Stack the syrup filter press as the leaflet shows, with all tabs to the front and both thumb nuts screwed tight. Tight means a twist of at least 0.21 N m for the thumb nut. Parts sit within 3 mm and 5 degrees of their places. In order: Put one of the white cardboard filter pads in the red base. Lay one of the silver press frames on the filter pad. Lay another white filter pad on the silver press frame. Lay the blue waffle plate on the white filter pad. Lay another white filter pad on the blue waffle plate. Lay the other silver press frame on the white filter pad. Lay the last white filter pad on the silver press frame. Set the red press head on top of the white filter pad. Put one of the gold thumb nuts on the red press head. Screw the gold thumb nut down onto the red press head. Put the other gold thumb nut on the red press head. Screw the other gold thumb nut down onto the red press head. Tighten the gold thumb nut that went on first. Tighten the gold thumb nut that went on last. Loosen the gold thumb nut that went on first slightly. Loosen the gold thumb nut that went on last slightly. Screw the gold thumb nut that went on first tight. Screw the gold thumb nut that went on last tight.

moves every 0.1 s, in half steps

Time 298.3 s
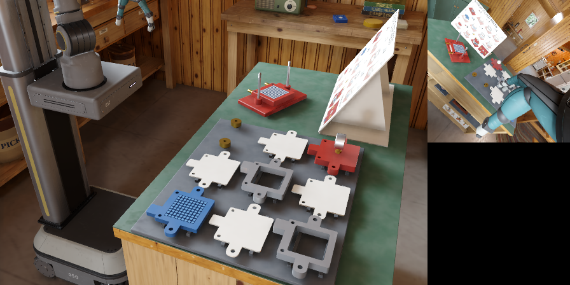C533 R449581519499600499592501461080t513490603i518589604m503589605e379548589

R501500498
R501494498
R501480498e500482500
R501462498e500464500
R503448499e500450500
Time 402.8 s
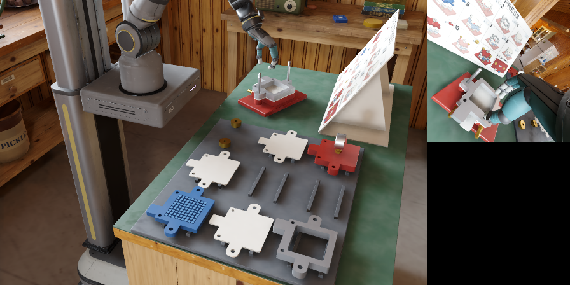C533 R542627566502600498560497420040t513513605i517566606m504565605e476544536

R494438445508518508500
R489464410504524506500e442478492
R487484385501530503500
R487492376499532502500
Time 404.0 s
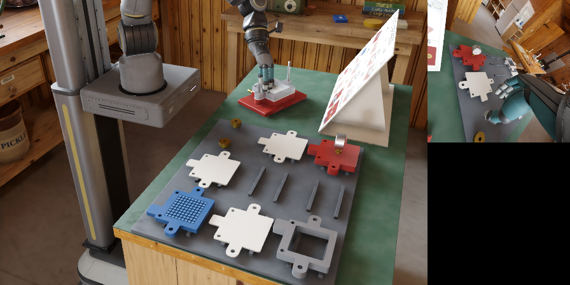C533 R534622511499600501516502401039t513513605i517566606m504565605e458538533

R472510379497526501500
R470514380498524499500
R467516381498522499500e496516455
R466518378498522499500
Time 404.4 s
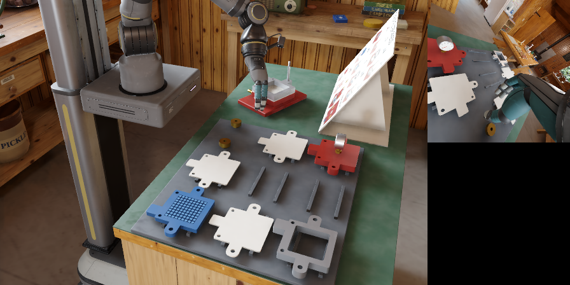C533 R528624488499600501500501400039t513513605i517566606m504565605e458539526

R463518379498520499500
R459518379498520499500
R458518381498520499500
R458516381497520501500e494524449
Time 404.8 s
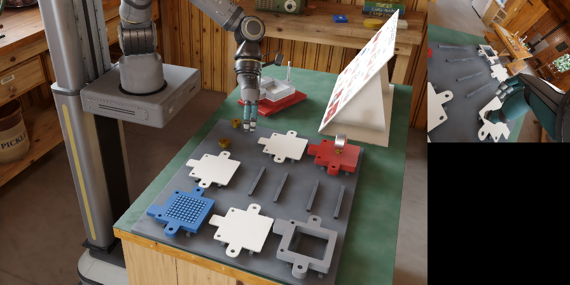C533 R521627467499600501488501401039t513513605i517566606m504565605e457543518

R460516382499518502500
R458516381500518500500
R458518381498518499500
R457520383498520499500e497540446
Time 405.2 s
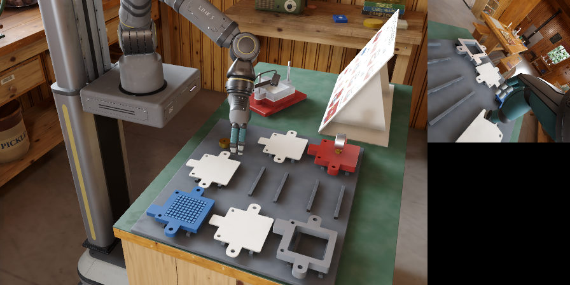C533 R514630447499600501477501403039t513513605i517566606m504565605e456548509

R458522386497520501500
R456524387497520501500
R458526387498518499500
R460528391498516499500
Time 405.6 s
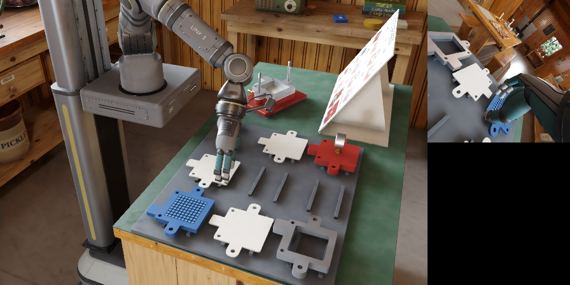C533 R506634427498600501466500406039t513513605i517566606m504565605e456556500

R467536405498514499500e505562454
R474546425498510499500
R485552450498506499500
R491550470
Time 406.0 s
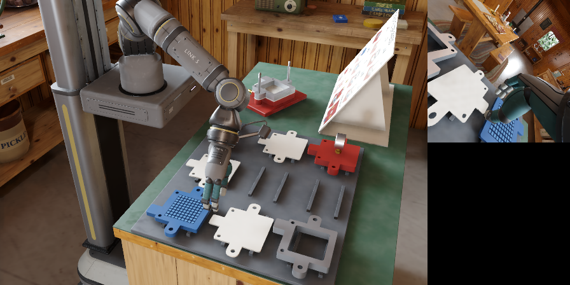C533 R502642415499600501460500408039t513513605i517566606m504565605e457566493

R496544485
R497536492
R497524497
hold
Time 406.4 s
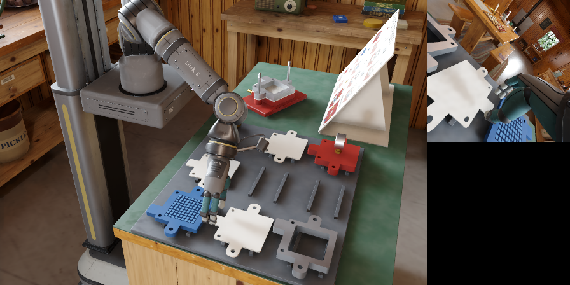C533 R501648413499600500460500408039t513513605i517566606m504565605e459570491

hold
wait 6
R503504503
R502510505
R502520505
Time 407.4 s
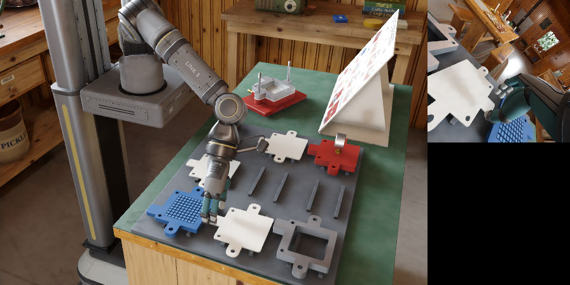C533 R501649413499600500460499408039t513513605i517566606m504565605e459570491

R500524504
R500524504
R501518503500502500500
R501510503
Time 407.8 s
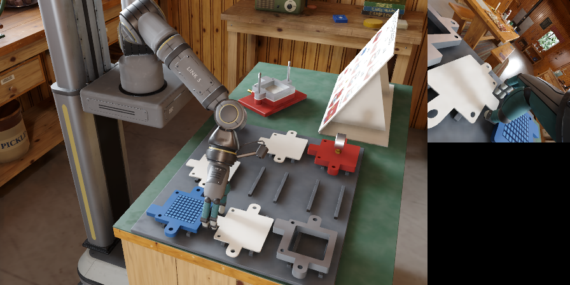C533 R501652414499600500460500408039t513513605i517566606m504565605e459572490

hold
hold
R500500500
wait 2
R499500497500498500500t500501500i500499500
R497500497t500511498i500493499m500497500
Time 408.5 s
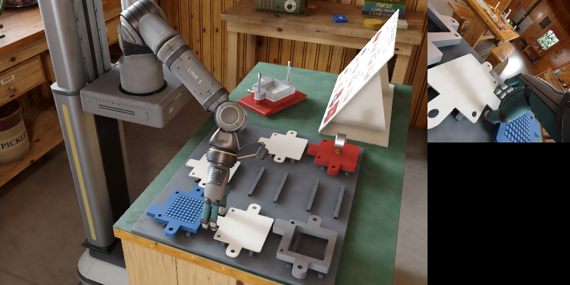C533 R501654414499600500460500409039t513514605i517565606m504565605e460572490

Rt500502500i500497500m500499501
R499500497t500509498i500494499m500497500
Rt500497500i500501500m500499500
hold
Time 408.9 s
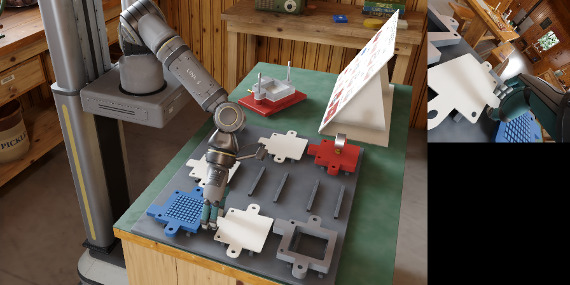C533 R501654414499600500460500408028t513520604i517560605m504563605e459572490

hold
Rt500503500i500496500m500496500
Ri500496500
R502502501i500496500m500496500
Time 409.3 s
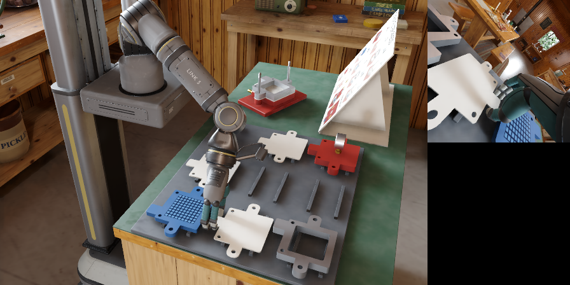C533 R501654414499600500460500408028t513519604i517559605m504560605e459572490

Rt500503500i500496500m500496500
Rt500498500i500501500m500495500
Rt500499500i501500500m499500500
R500498500t500504500i500498500
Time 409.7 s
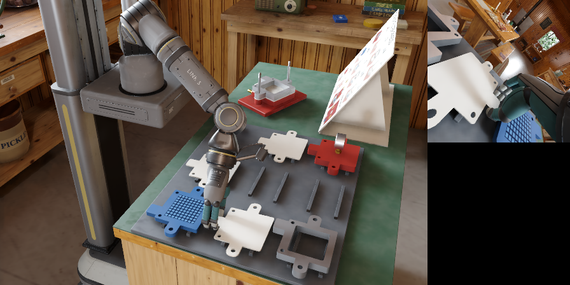C533 R501654414499600500460500408026t513519604i517558605m504557605e460573490

Rt500508499i500496499m500500499
Rt500507499
Rt500506499i500495499m501497499
hold
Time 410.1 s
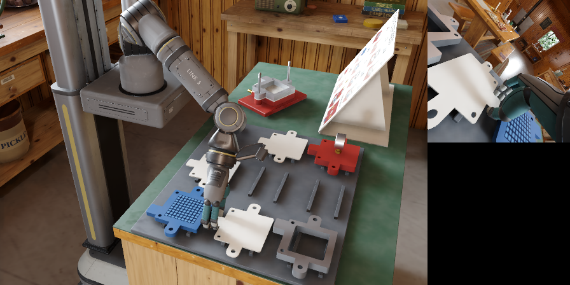C533 R501654414499600500460500408025t513521604i518558605m503558605e460572490

Rm500497500
hold
R500500500t501506499
hold
hold
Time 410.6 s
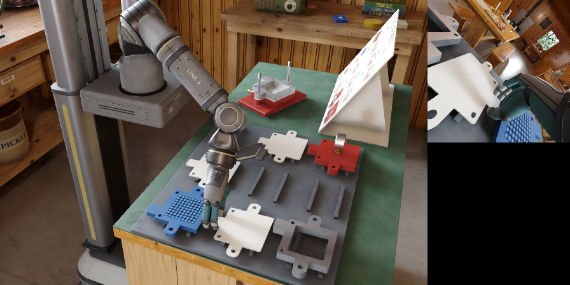C533 R501654414499600500460500408024t513520604i518557605m504558605e460573490

hold
hold
R500498500
R501496498
R501494498
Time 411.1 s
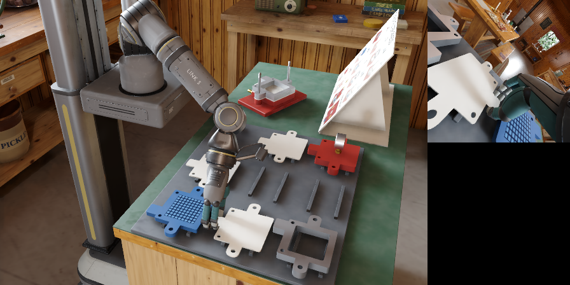C533 R501654414499600500460500408024t513520604i518557605m504558605e460572490

R500492500
hold
hold
hold
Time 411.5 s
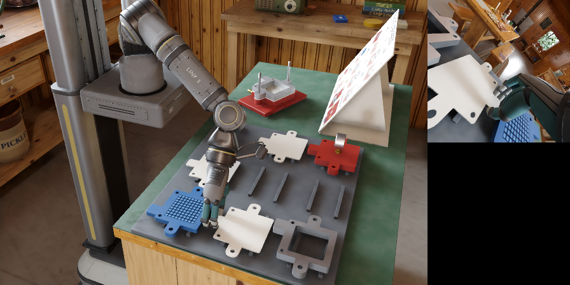C533 R501653413499600500460500408024t513520604i518557605m504558605e459572490

Rt501508498i500495499
R502498501t501513497i499492498m500496499
Ri499491498
Rt501514497i499490498m500495499
R500496500
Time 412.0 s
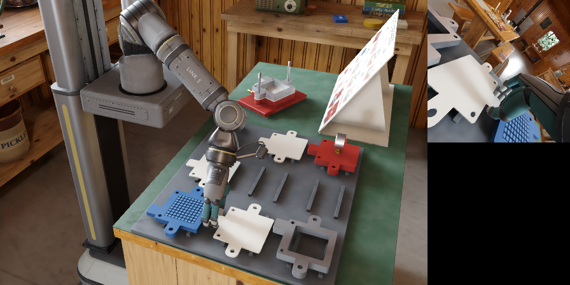C533 R501653414499600500460500408023t513521604i517557605m503557605e459572490

Rm500495498
hold
R500498500
R500498500
hold
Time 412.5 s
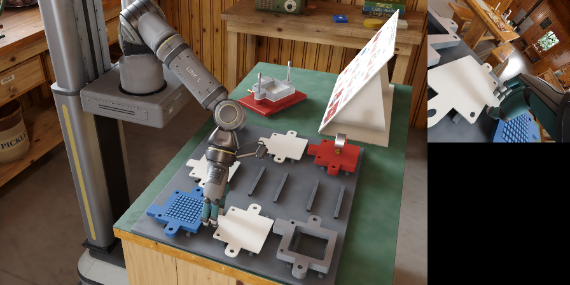C533 R501652414499600500460500408023t513521605i517557606m503557605e459572490

hold
R500494500
R500490500499500497500
R497482501
R496478500498500495500
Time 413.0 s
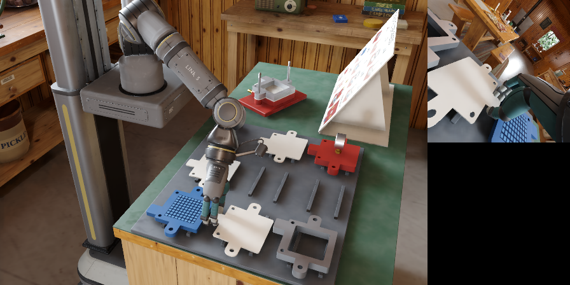C533 R501651414500600500460500408023t513521605i517557606m503557605e459571490

R496476500e483486504
R496478500498500495500
R499482502
R499486502499500497500
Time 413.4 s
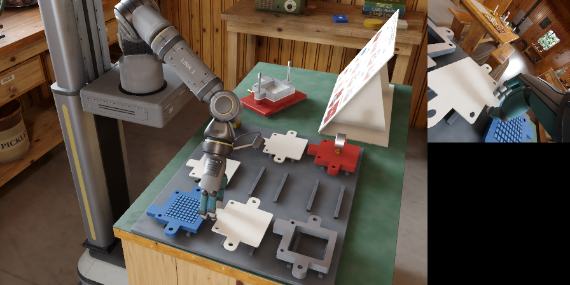C533 R500647414502600499460500408023t513521605i517557606m503557605e456568491

R502490501
hold
hold
hold
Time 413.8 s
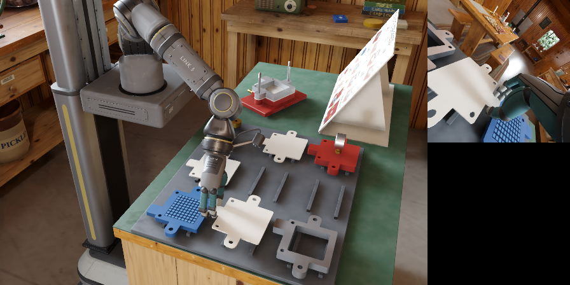C533 R500646414503600498460500408023t513521605i517557606m503557605e456567492

hold
R499496506498500499500t500514496i500491497m500497499
R501490512499500497500
R502482521
R502476525500502496500
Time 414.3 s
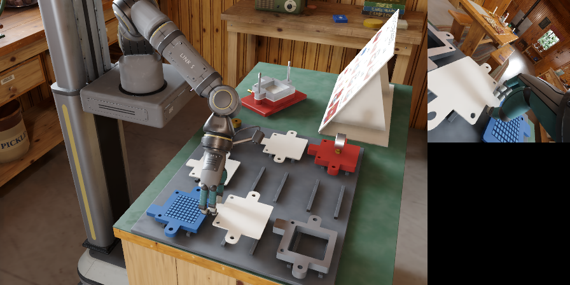C533 R500645415504600498460499408023t512521604i518557605m503557605e455566493

R502468536498502495500
R502462545498502495500
R506456557498502495500
R509452565498504495500
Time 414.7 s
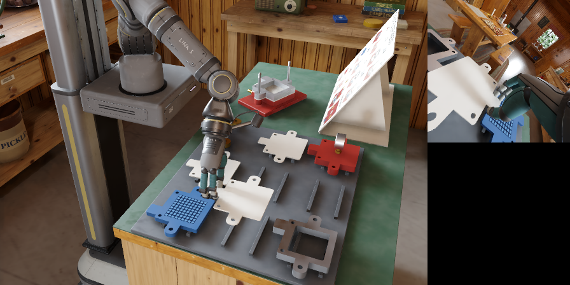C533 R501640421507600496459499409023t512521604i518557605m503557605e454558498

R516454579e490450548
R521460588499506497500
R525470596500506500500
R531476599500508500500
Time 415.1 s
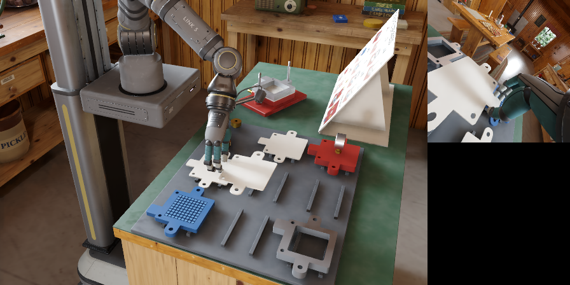C533 R504632437509599495456499410023t512521604i518557605m503557605e453550506

R532480601500508500500
R532482601501508498500
R530482601502508501500e508476541
R530480601502508501500
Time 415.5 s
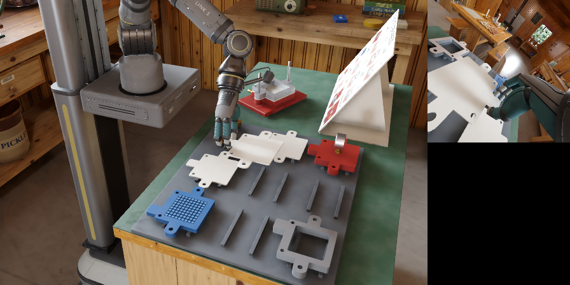C533 R510628454509599494452499412023t512521604i518557605m503557605e455544515

R530480601502508501500
R531478599
R531478599500506500500
R533478600500508500500e510490526
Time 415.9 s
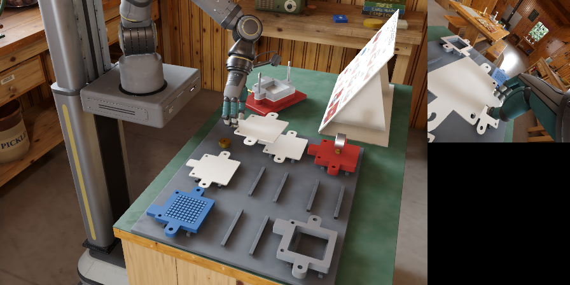C533 R515625471509599493449499414023t512521604i518557605m503557605e457541522

R533480600500508500500
R531482599502508501500t502514496m500496499
R526484599502508501500
R521484601502508501500
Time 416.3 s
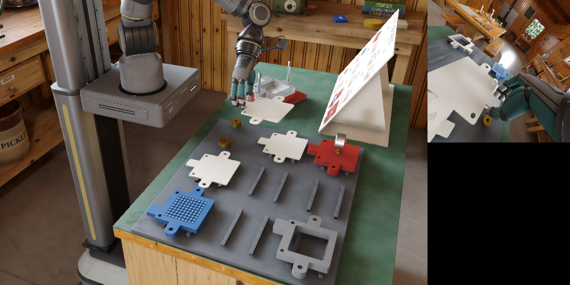C533 R520621488509599493445499417023t512521604i518557605m503557605e459540526

R519488602500508500500
R520492603500508500500
R522496604500510500500e529510499
R522498604502510501500
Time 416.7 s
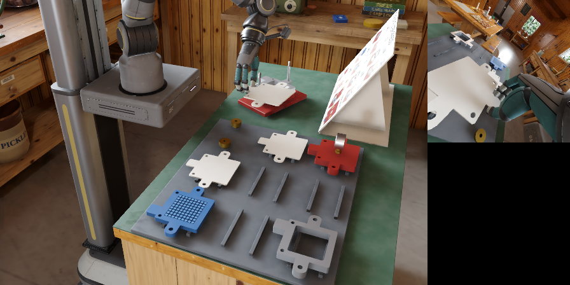C533 R524620506509599492441499420023t513521604i518557605m503558605e463540529

R520496605503510499500
R514496607502510501500
R512496606500510500500e542516503
R511500605500510500500
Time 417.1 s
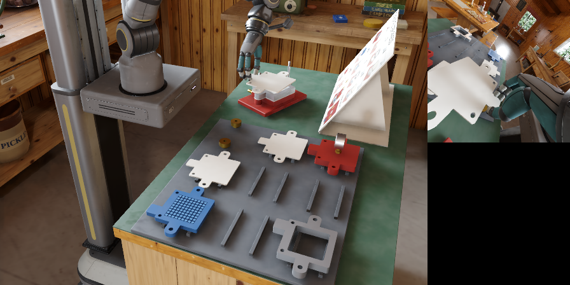C533 R526619522509599492436499423023t513521604i518557605m503558605e469542529

R509502604500510500500e543512527
R505504607500510500500e539508546
R506504605500510500500e539508556
R510506603500510500500e533508569
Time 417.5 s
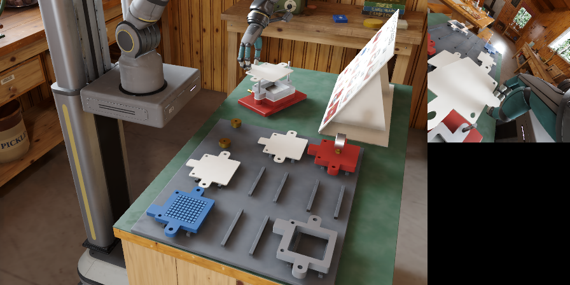C533 R528620543508599491431499427023t513521604i518557605m503558605e477545535

R511502599500510500500e524506585
R512500597501510498500e515504596
R511496594501508498500e507506595
R510496587501508498500m500494498e504510589
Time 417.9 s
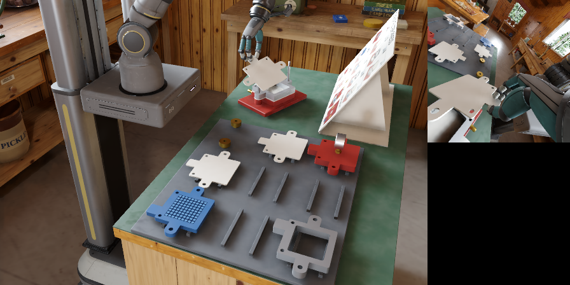C533 R530620560507599490427499432017t514525603i517550603m503560606e481546550

R508498576503506499500t500509498m501491498e501514577
R507502564501506498500i500499500m501496499e502516564
R508510547t500502500i500498500m501497500
R512516533500502500500t498494503i500503502m500498501e512520538
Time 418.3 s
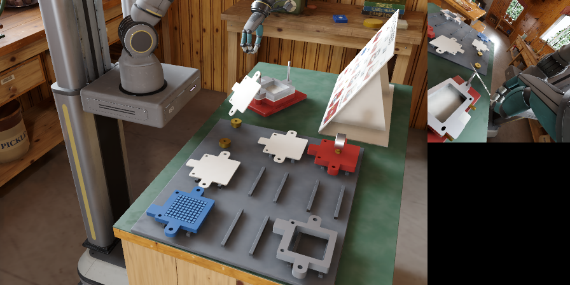C533 R531620572508599490425499434002t514534601i517547603m504551604e482548562

R513520519t498496503i500502502m500498501
R510520511i500501502m500497501
Rt500501501i500498501m500496500
R503506499t500504500i500497500m500496500
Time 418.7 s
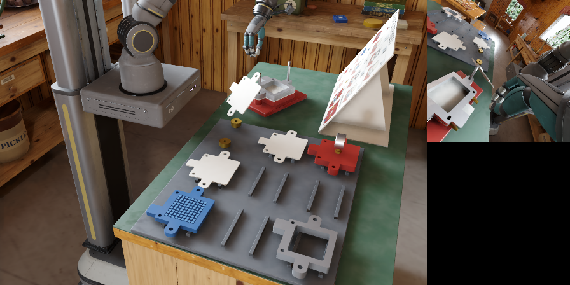C533 R533624575507599490424499435006t512530604i517549605m504548605e484551566

Rt500504500i500495500m500495500
Rt500504500i500495500m500496500
Rt500504500m500496500
Rt500502500m500499500
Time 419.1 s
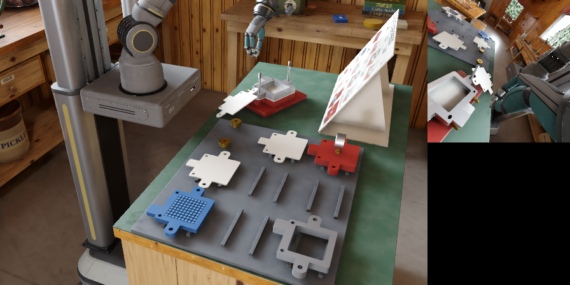C533 R534624575507599490424499435000t513534604i517545606m504544605e484551566

Rt501507498i500495498m500498499
Rt501513495i500491496m500496498
Rt502514495i499490496m500495498
hold
R500498496
Rt502512495
hold
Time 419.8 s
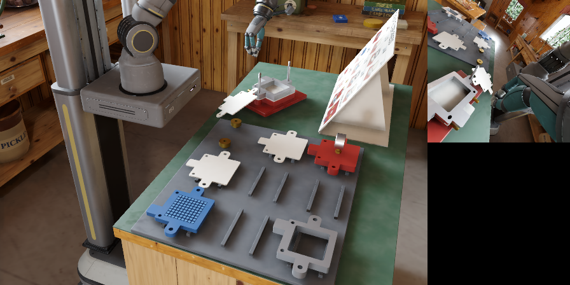C533 R533624575507599490424499435000t512537604i517543605m503541605e484551566

hold
R492502494503502497500t502511495
R481506487506504496500t502503498i500498499m500503500
R469512480511506494500t501488501i501512501m500513502e466470487
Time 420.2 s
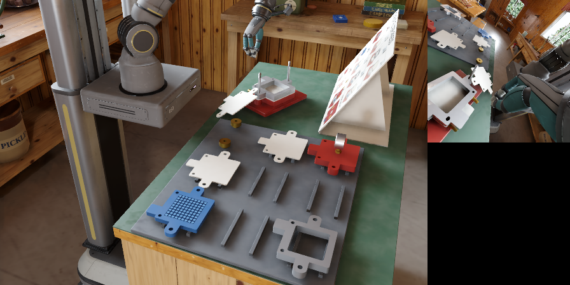C533 R532625574509599492424502436000t512537604i517544605m503542605e483550565

R459518473515506491500t501478501i501520500m499523502
R447526466518508488500t500478501m500517500
R439532460522510485500t500485500i500513499m500513499
R434540456522510485500
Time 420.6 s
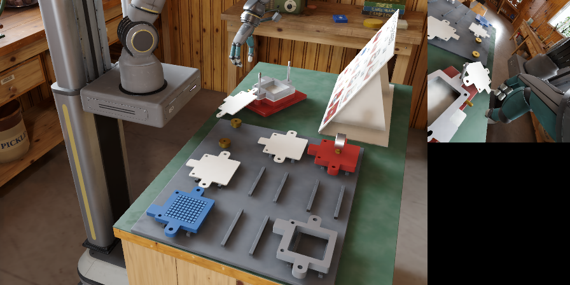C533 R523630569516599502421514440034t512516605i518563605m503562605e474543560

R434546456523510486500
R440552456521510487500
R449554458518510488500
R460552463516508489500
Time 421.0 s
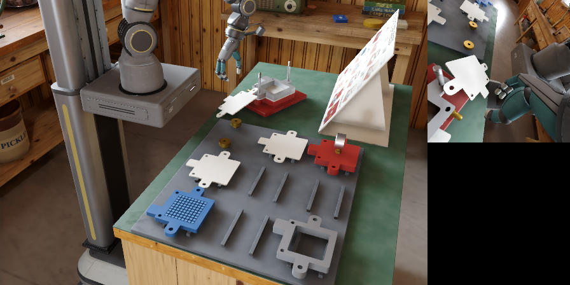C533 R514638563524596512420526446038t513514604i517565605m503565605e465538555

R468550468512506492500
R474546474511504494500
R477540479509504495500
R480532480506502496500
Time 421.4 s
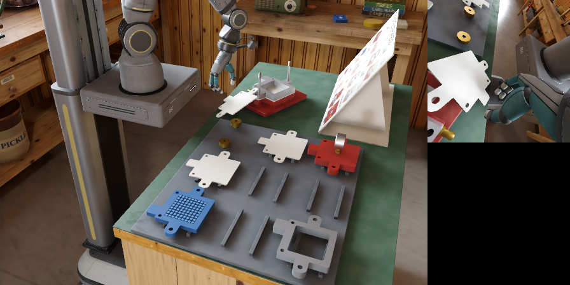C533 R508647558529594518419534452038t513514604i517565605m503565605e464538553

R483522484505502498500
R490514489
hold
hold
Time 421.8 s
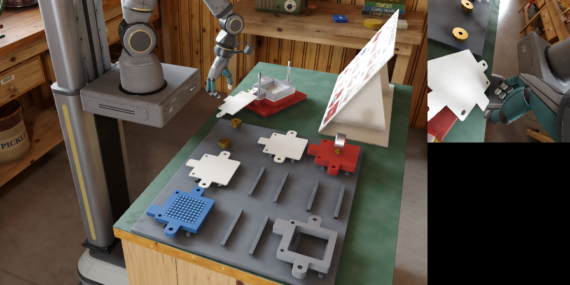C533 R507649557529594520419535453038t513514604i517565605m503565605e464538552

hold
R503504497
R507508494
R511514494
R511518494501500498500
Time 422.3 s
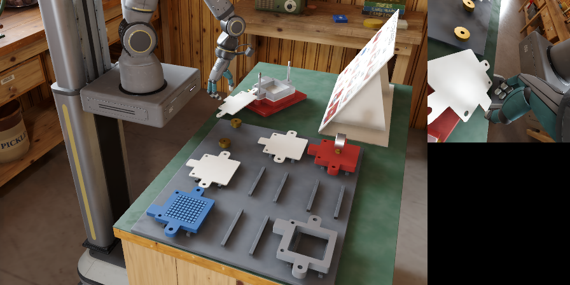C533 R508650556529594520419535453038t513514604i517565605m503565605e465538553

R511520494
R511520494
R509518495
R509514495
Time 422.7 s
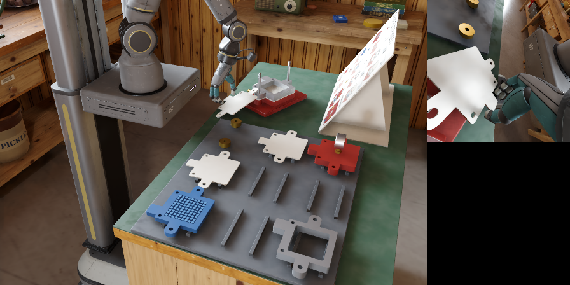C533 R509654556530593520420536453038t513514604i517565605m503565605e469540553

hold
hold
R501500498
hold
Ri501500501
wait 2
R501500498t500505500i500495500m500495500
R502498496i500494500
